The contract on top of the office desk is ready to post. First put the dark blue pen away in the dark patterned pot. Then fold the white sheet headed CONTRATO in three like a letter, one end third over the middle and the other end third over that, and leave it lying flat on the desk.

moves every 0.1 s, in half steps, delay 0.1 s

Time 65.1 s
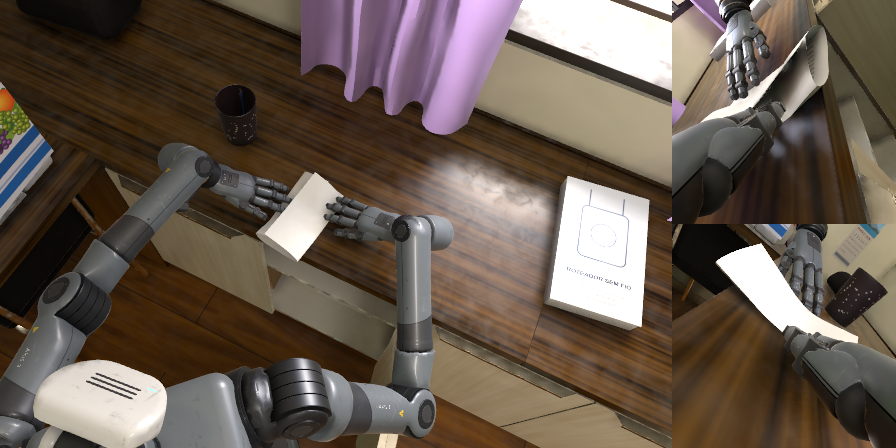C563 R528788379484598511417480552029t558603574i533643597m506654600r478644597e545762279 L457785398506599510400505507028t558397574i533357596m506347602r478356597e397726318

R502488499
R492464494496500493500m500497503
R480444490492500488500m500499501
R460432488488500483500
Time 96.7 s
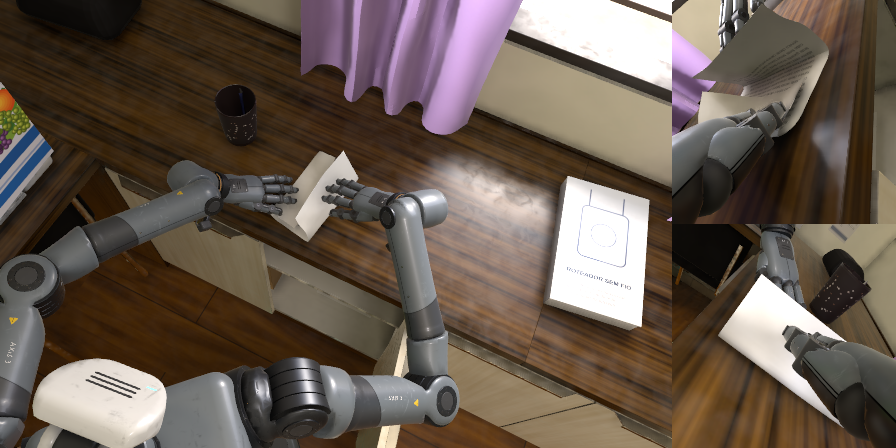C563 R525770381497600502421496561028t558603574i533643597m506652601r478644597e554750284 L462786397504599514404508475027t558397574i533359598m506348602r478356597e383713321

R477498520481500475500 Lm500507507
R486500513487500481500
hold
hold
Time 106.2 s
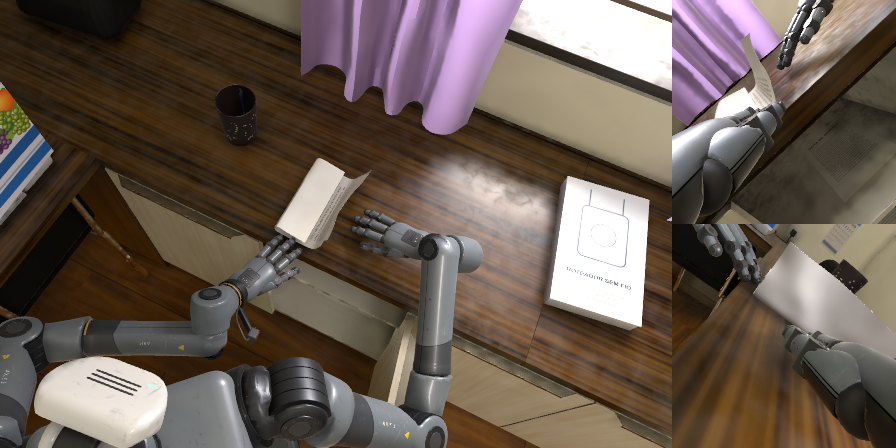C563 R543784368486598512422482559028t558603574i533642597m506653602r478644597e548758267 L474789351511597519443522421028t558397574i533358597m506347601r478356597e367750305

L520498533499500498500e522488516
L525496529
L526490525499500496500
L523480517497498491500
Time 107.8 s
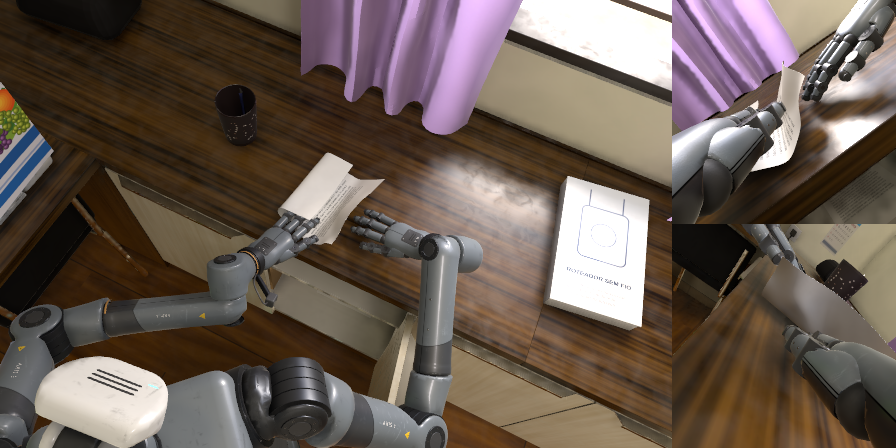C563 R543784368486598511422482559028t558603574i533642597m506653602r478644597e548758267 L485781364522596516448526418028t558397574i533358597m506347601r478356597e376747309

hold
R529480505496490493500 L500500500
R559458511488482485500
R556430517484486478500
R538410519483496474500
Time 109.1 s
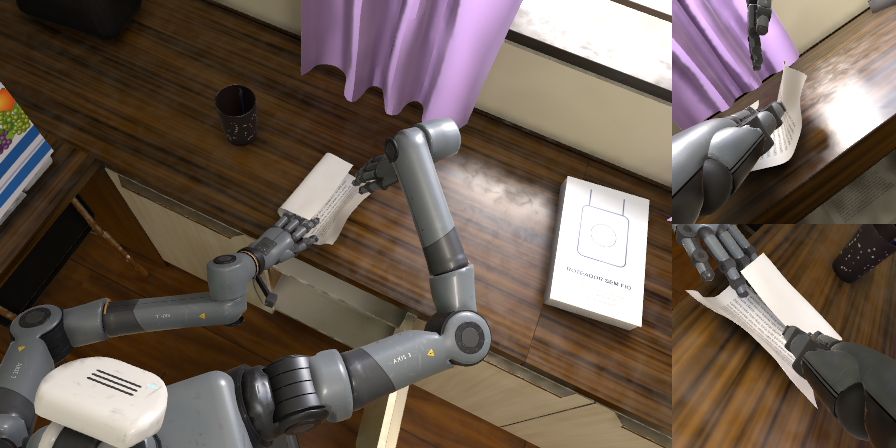C563 R543753390533592479422539549028t558603574i533642597m506653602r478644597e560717305 L485781364522596516448526418028t558397574i533358597m506347601r478356597e376747309

R482556515497500491500
R489558506499500496500
R492556503
R492550503
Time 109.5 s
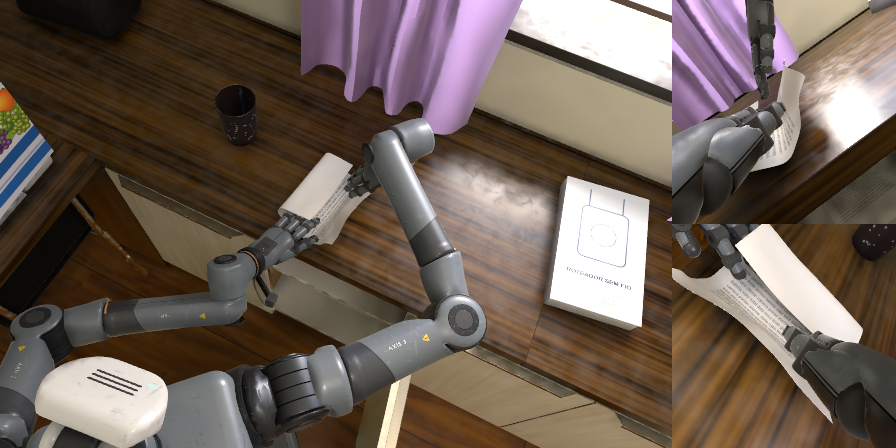C563 R541765392538589476424545548028t558603574i533642597m506653602r478644597e558719308 L486781364522596516448526418028t558397574i533358597m506347601r478356597e376747309

R494542502
R496534499
R498518501
R499512498
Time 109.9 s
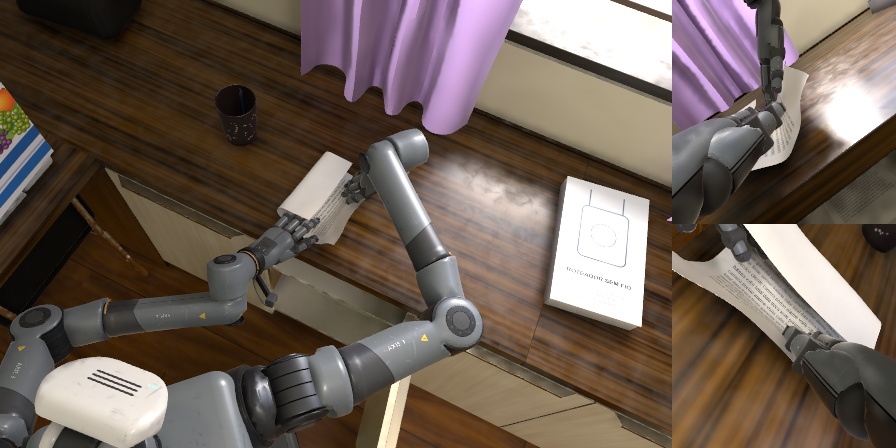C563 R540771392537590477424543548029t558603574i533642597m506654601r478644597e558721308 L485780363522596516448526418028t558397574i533358597m506347601r478356597e376747309

L501502502
hold
hold
Rm500498502
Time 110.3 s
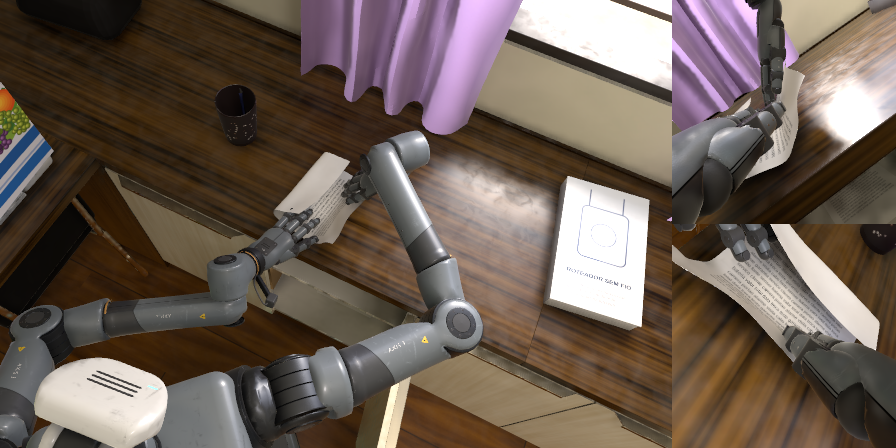C563 R540771393536591478423542549029t558603574i533642597m506654600r478644597e558722307 L485781363522596516448526418028t558397574i533358597m506347601r478356597e376747309

hold
hold
hold
Rm500498503
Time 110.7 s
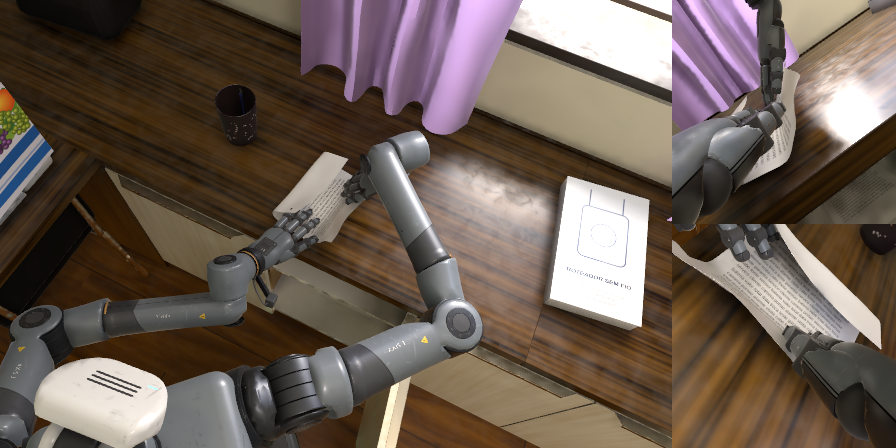C563 R540772393536591478423542549029t558603574i533642597m506653600r478644597e558722307 L485781363522596516448526418028t558397574i533358597m506347601r478356597e376747309

hold
hold
R499508498
L498506505503500503500
L494518513508502512500
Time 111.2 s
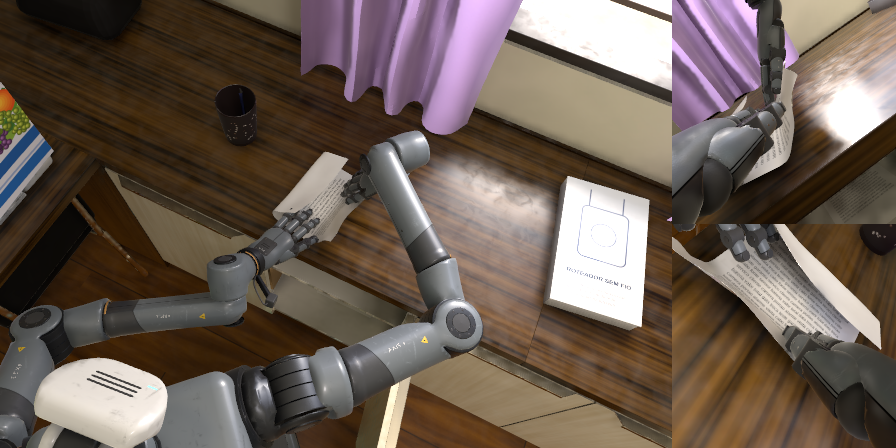C563 R540771393536591478423542549028t558603574i533642597m506653601r478644597e558722307 L485781363522596516448526418028t558397574i533358597m506347601r478356597e376747309

L494526525510504518500
L502524542510504516500e520478514
L506518553508504512500
L503508558
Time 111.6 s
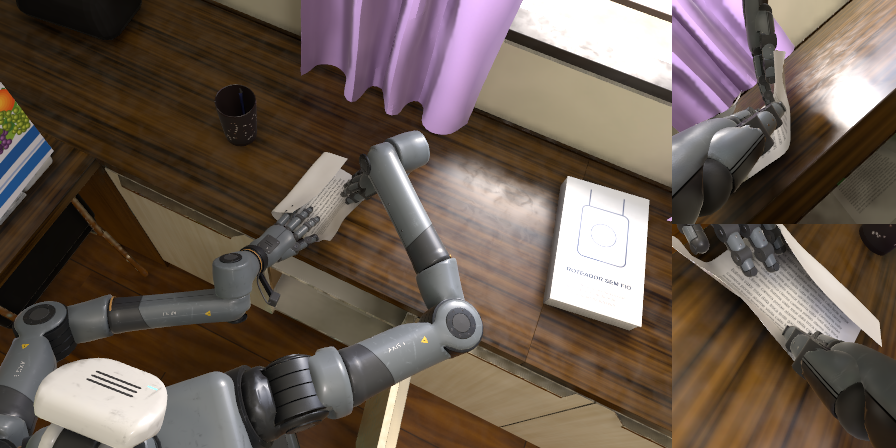C563 R539771393536591478423542549028t558603574i533642597m506653601r478644597e558722307 L485785371512597523443526422028t558397574i533358597m506347601r478356597e380743312

L495498554500500500500
L480492547494500496500
Rm500498501 L469490538492500494500
L457494534492502496500
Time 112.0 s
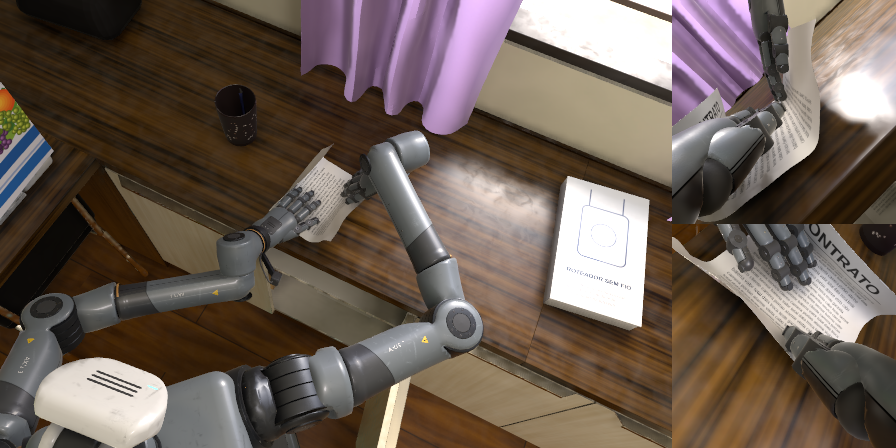C563 R540771393536591478423542549028t558603574i533642597m506653601r478644597e558722307 L483785380511597522442525422028t558397574i533358597m506347601r478356597e381741313

Rm500498502 L453504529494504500500
Rm500498502 L455516522495504504500
Rm500499502 L462524517496504508500
Rm500498502 L475534513498502511500e498488505
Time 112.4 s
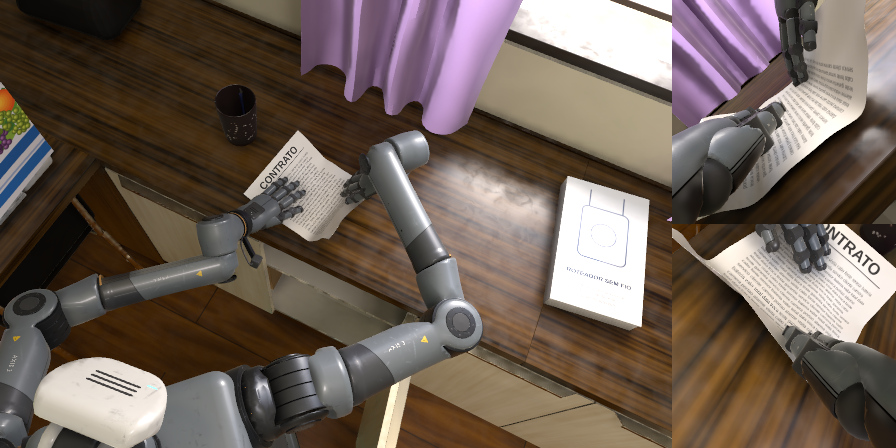C563 R539771393536591478423542549028t558603574i533642597m506653601r478644597e558722307 L472787387511598517440520422028t558397574i533358597m506347601r478356597e375738314

L489532506498500511500
Rm500497504 L496520501
Li500501502
Li500502503m500505505
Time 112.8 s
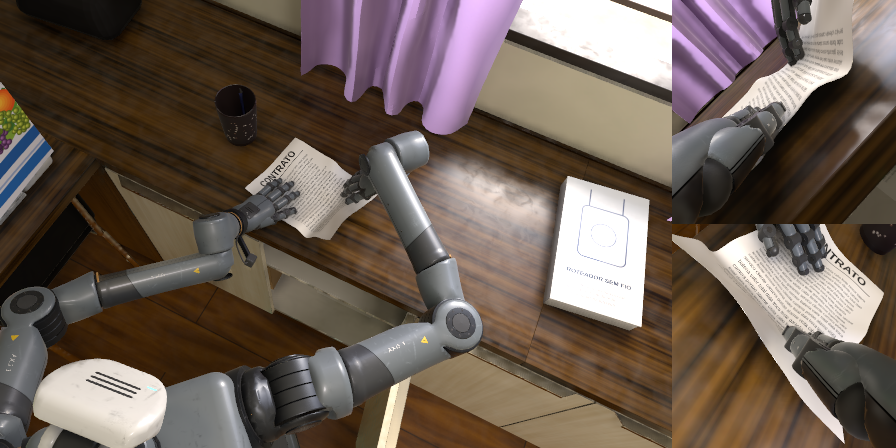C563 R539771392536591478424542549029t558603574i533642597m506653600r478644597e558722307 L470790388507598517439518423031t558397574i534356594m506344597r478355596e375737315

L499512503495498504500m500505506
Li500503504m500506507
L498512501i499504504m500507508r500501502
Li499504505m500507508
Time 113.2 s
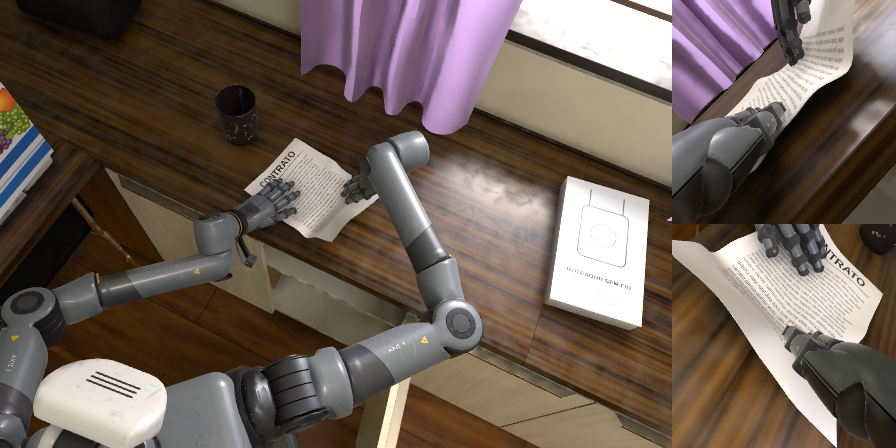C563 R539771393536591478424542549028t558603574i533642597m506653601r478644597e558722307 L470790388507598518439518423031t558397574i534355594m506344597r478356596e375737314

Lm500508509
Li499504505m500508509
Li499505505m500508510
Lm500509510
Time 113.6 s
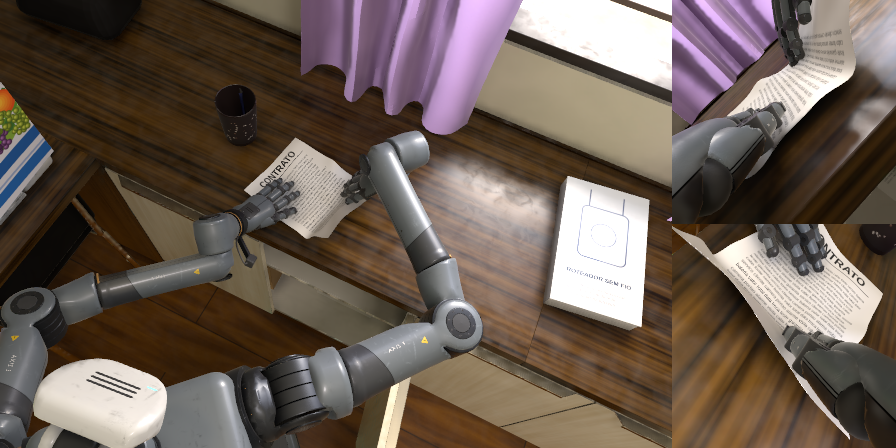C563 R539771393536591478424542549028t558603574i533642597m506653601r478644597e558722307 L470790388507598518439519423030t558397574i533356595m506345598r478356597e375737314

Lm500509510
Lm500509510r500500499
hold
Lm500510510
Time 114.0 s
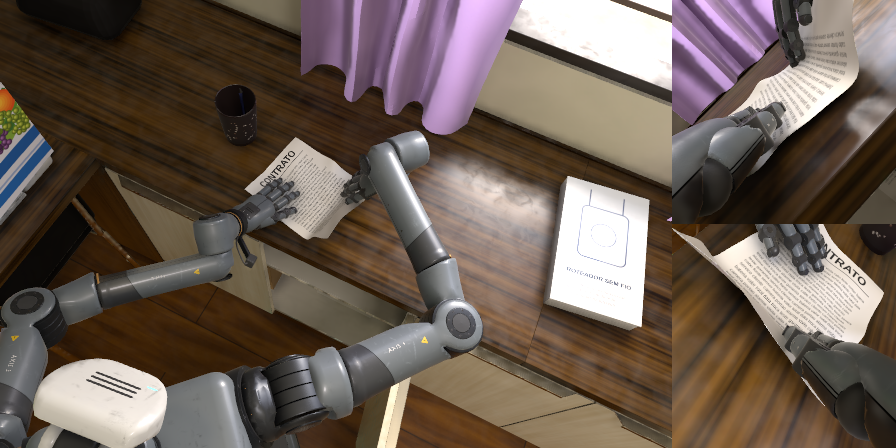C563 R539771393536591478424542549028t558603574i533642597m506653601r478644597e558722307 L470790388508598518439519423029t558397574i533357596m506346600r478356598e375737314

Lm500510510
hold
Lm500511511
hold
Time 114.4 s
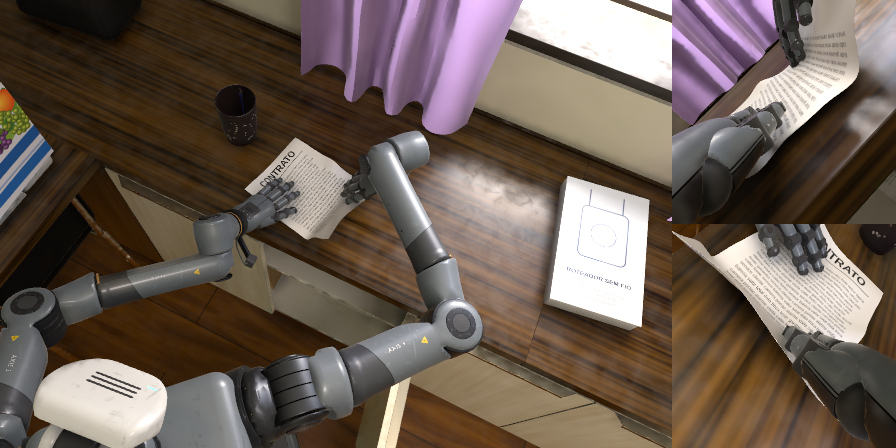C563 R539771393536591478424542549028t558603574i533642597m506653601r478644597e558722307 L470789388508598519439519423029t558397574i533358596m506346600r478356597e375737314

Rm500496504
Lm500511511
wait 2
Lm500512512
R501506497
R501496497
R499484498
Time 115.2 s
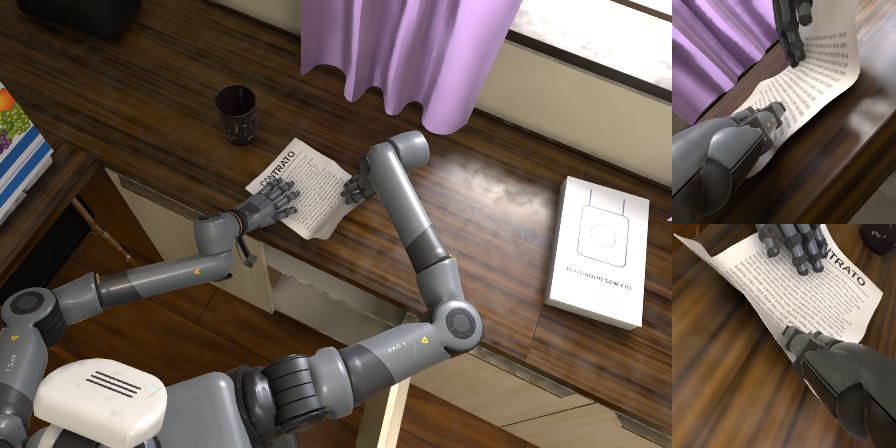C563 R539771392536591478424542549028t558603574i533642597m506652602r478644597e558722307 L470789388508598519439519423028t558397574i533358597m506346600r478356597e375737314

R500468500 Li500502504
R502454499501500502500m500502498e504474499 Lm500513512
R508444491505502509500m500503497e510484480 Lm500513513
R512442479510504516500m500503497
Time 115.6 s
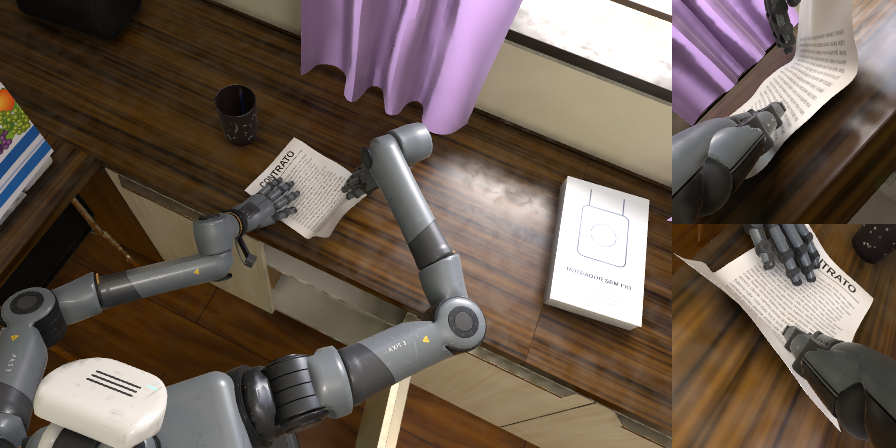C563 R540763392535591478423541549027t558603574i533642597m506651604r478644597e559719307 L470789388508598519439520423028t558397574i533358597m506347601r478356597e375737314

R523452469512504523500 Li500502502
R535464460515504525500
R546488450515504526500
R554514443515502526500
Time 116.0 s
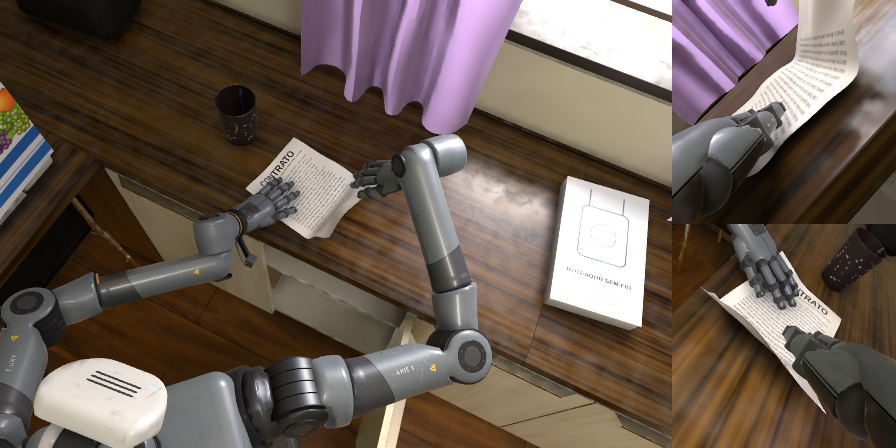C563 R546753383516598490419519555028t558603574i533642597m506653602r478644597e562728293 L470789388508598519439520423028t558397574i533358597m506347601r478356597e375737314

R554546441515500526500 Lm500513513
R546572448515500526500
R531590460515500526500 Li500502501
R516600473515500525500
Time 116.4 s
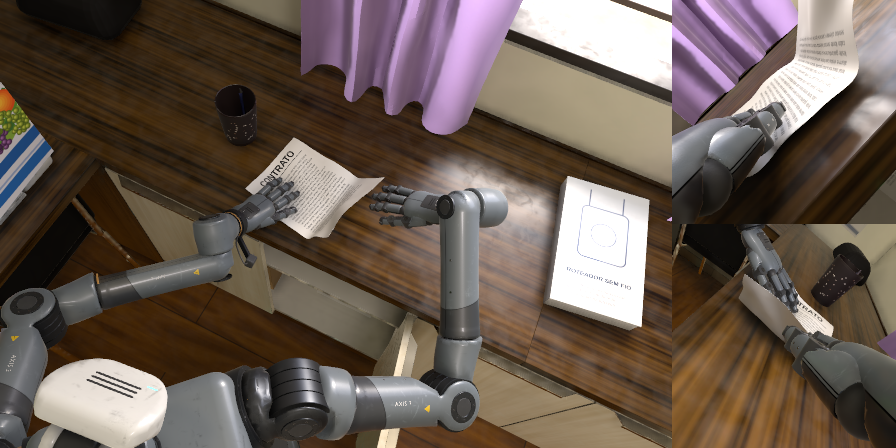C563 R555767371496600504418494556028t558603574i533642597m506653602r478644597e557745277 L470789388508598519439520423028t558397574i533358597m506347601r478356597e375737314

R499596490515500525500 Li500501501
R484584503514500523500e471544483 Lm500514513
R486550507509500514500
R493518504
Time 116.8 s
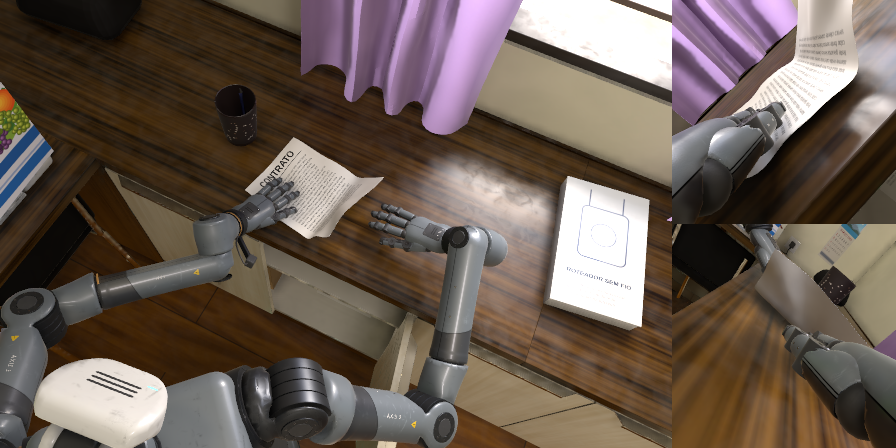C563 R553783371481597513420477555028t558603574i533642597m506653602r478644597e552753273 L470789388508598519439520423028t558397574i533358597m506347601r478356597e375738314

hold
Li500500501
Li499500500
hold
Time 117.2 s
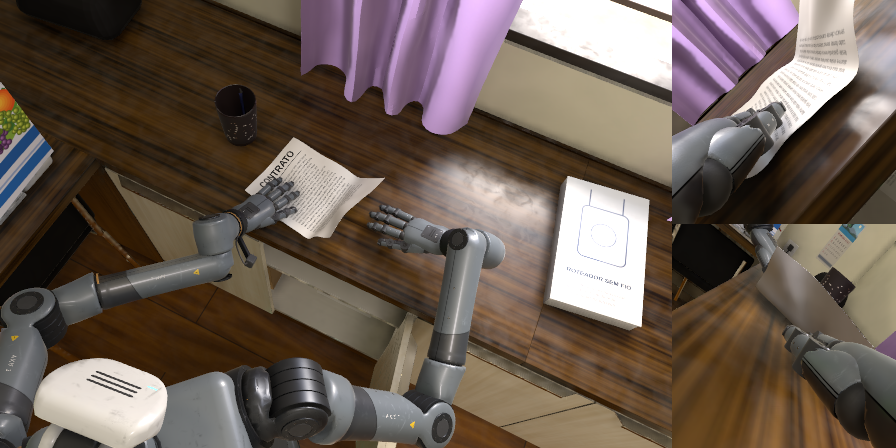C563 R552783371480597514420476555028t558603574i533642597m506653602r478644597e551754273 L470789388508598519439520423028t558397574i533358597m506347601r478356597e375738314

R501502502
R503504503
hold
hold
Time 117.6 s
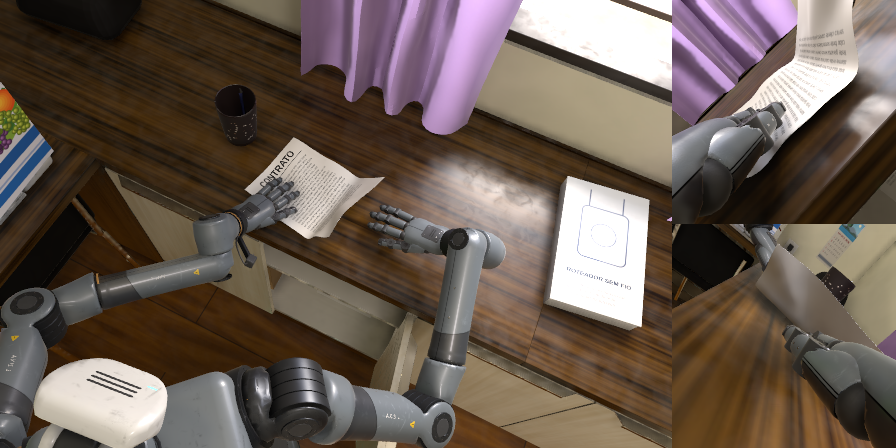C563 R553784371480597514420476555028t558603574i533642597m506653602r478644597e551754273 L470789388508598519439520423028t558397574i533358597m506347601r478356597e375737314

hold
Li500500499m500515513
R489500510501500502500
R469500526504500507500 Lm500515514
R455494535506500511500 Li500499500
R456484532506500511500 Li500500501
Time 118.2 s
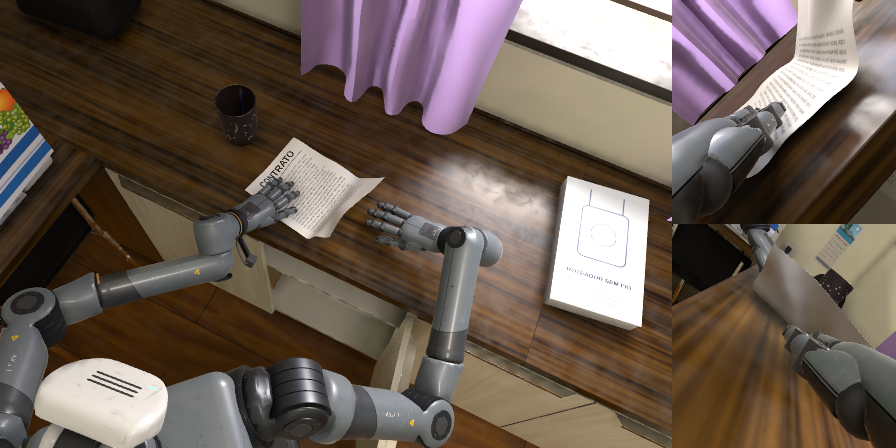C563 R548783375477596516421472554028t558603574i533642597m506653602r478644597e550756276 L470789389508598519439520423028t558397574i533358596m506347600r478356597e375737314

R459476529508500510500 Li500500501
R460476526508500510500
R459478529 Lm500516515
R458484531
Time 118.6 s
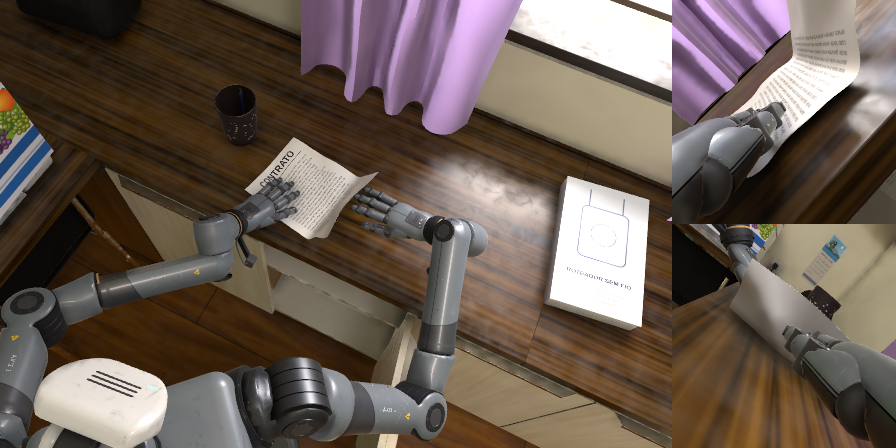C563 R540779380471593520423464553028t558603574i533642597m506653602r478644597e548758278 L470789388508598519439520423029t558397574i533357596m506347600r478356597e375737314

R457490529497500497500
R460500526493500492500 Lm500516516
R466506524492500488500
R472514522493500486500
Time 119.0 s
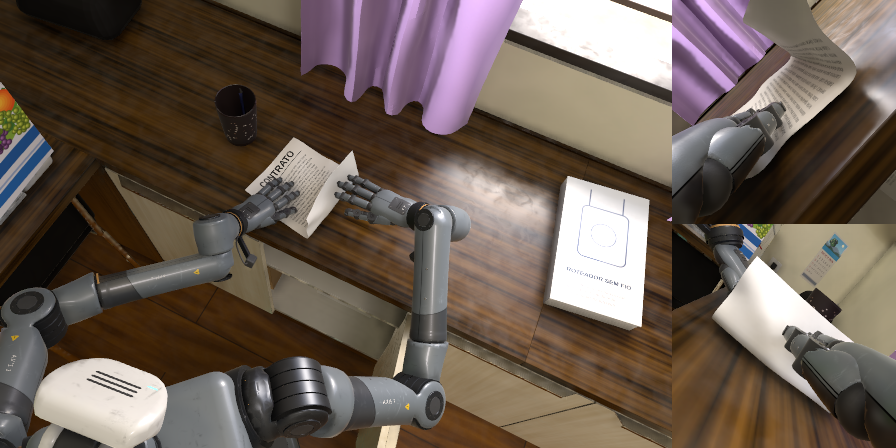C563 R531776386473595518422467553028t558603574i533642597m506653602r478644597e548757283 L470789388508598519439520423028t558397574i533357597m506347601r478356597e375737314

R479520518491500486500
R487524511491500486500
R496526506491500486500
R499526503492500490500
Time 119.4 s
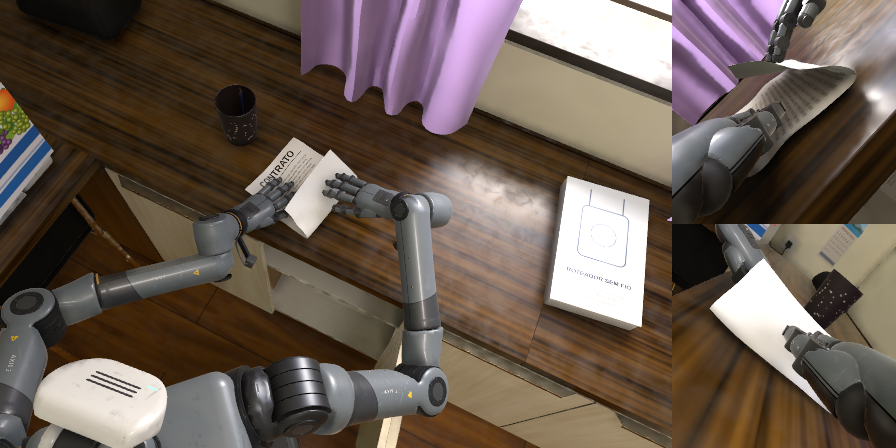C563 R526780390483598511419480555028t558603574i533642597m506653602r478644597e550755287 L470789388508598519439520423028t558397574i533357597m506347602r478356597e375738314

R503530501496500493500 Lm500516514
R502532499
R502526499 L497514499
R500516500 L500504500
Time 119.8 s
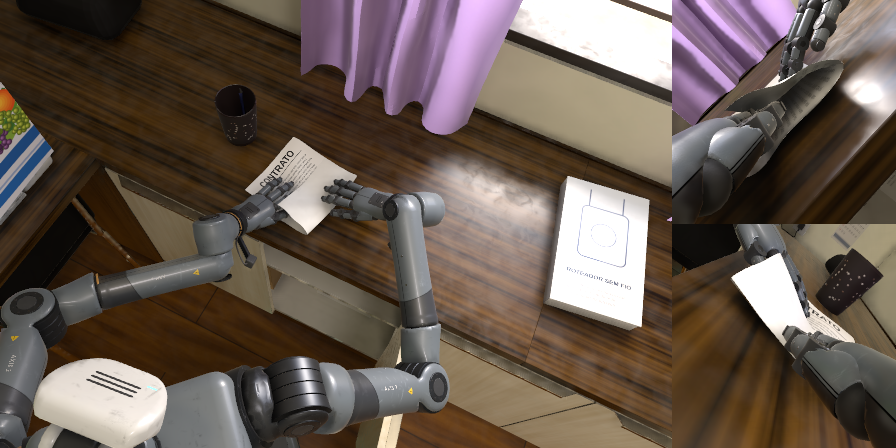C563 R527786390489599508418486556029t558603574i533642596m506654600r478644597e550755288 L470789388508598519439520423028t558397574i533357597m506347601r478356597e375738314

L498496501491500505500
Rm500496504 L495492504493502504500
R500508500m500496505 L481494513495508504500m500511510
Rm500495506 L457498529495520504500m500508506
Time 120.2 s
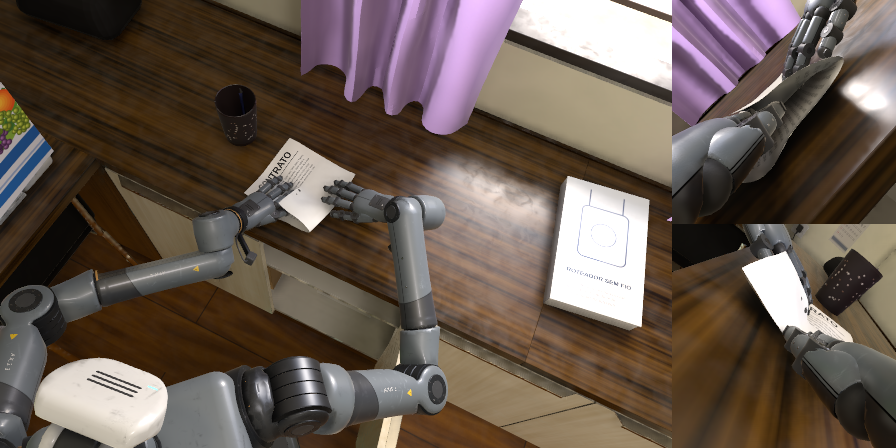C563 R527787390487599509418484555030t558603574i533643595m506656598r478645596e549756287 L470787389507598518437518424025t558397574i533357597m506354608r478356597e374734315

Ri500499502m500494507 L438502547495528504500m500504504
Rr500499502 L433504557498530505500m500502502
Ri500498502m500493508 L444504551499524504500
Rm500493508 L472502529m500500499
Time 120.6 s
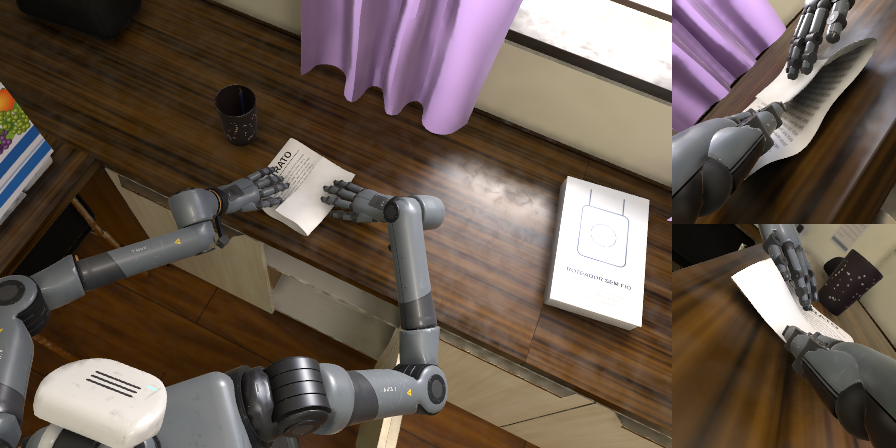C563 R526787390487599509418484555030t558603574i533644596m506655598r478645596e549756287 L458786399508598516422516439024t558397574i533357597m506354609r478356597e371725318

Rm500492509 L492502509498500501500m500499499
R502508499m500492509 L501502502m500497497
Rm500492510 Lm500496496
Ri500499502m500491510r500499500 Lm500495495
